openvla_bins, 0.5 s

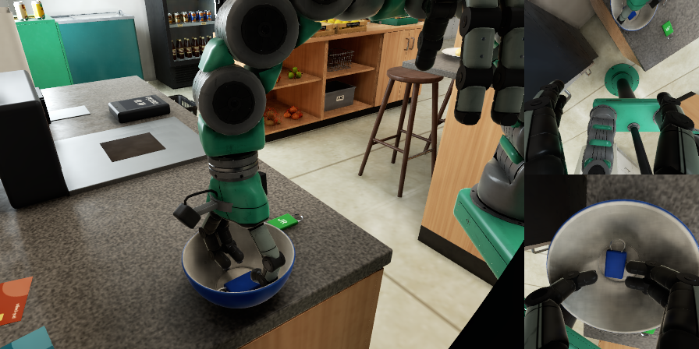R -24 133 510, 6 92 38, -69 -24 69, 34, tips 0 -27 130, 12 25 130, -12 25 131. L 154 -82 307, 1 88 48, 11 -48 87, 126, tips 0 75 145, 12 -74 147, -12 -74 147. Camera 397, -1 -88 -48

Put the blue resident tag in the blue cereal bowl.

127 112 121 128 128 128 70 128 128 128 128 128 128 128 128 128 128 128 128 128 128 128 255 128 128 128 128 128 128 128 128 128
